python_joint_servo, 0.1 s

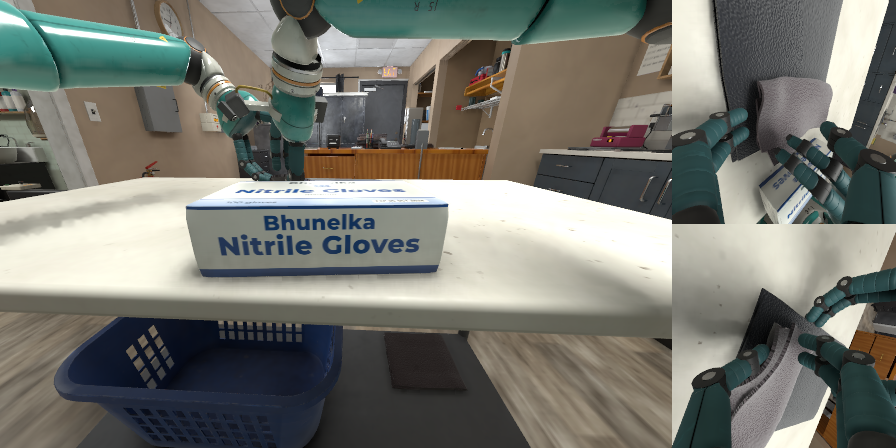R joints 109 30 -69 91 -124 74 -121, 591 114 911, 52 28 -80, 71 38 59, 31, tips 0 -25 146, 12 23 146, -12 23 146. L joints 94 48 -42 53 -71 89 -71, 648 137 927, -6 -68 -74, -5 -73 68, 80, tips 0 50 146, 12 -48 147, -12 -48 147. Torso joints 396. Head 3 20. Camera 190 5 962, 94 5 -34, 5 -100 0
right.servo_j([1.902, 0.524, -1.213, 1.584, -2.162, 1.286, -2.111])
right.gripper.move(0.031)
right.move_thumb(0.000, -0.025, 0.146)
right.move_index(0.012, 0.023, 0.146)
right.move_middle(-0.012, 0.023, 0.146)
left.servo_j([1.641, 0.842, -0.729, 0.918, -1.246, 1.554, -1.234])
left.gripper.move(0.080)
left.move_thumb(0.000, 0.050, 0.146)
left.move_index(0.012, -0.048, 0.147)
left.move_middle(-0.012, -0.048, 0.147)
torso.move(0.396)
head.move(0.052, 0.350)

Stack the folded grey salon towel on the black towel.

right.servo_j([1.912, 0.530, -1.206, 1.584, -2.165, 1.282, -2.113])
right.move_thumb(0.000, -0.024, 0.146)
right.move_middle(-0.012, 0.024, 0.146)
left.servo_j([1.644, 0.838, -0.730, 0.911, -1.248, 1.554, -1.236])
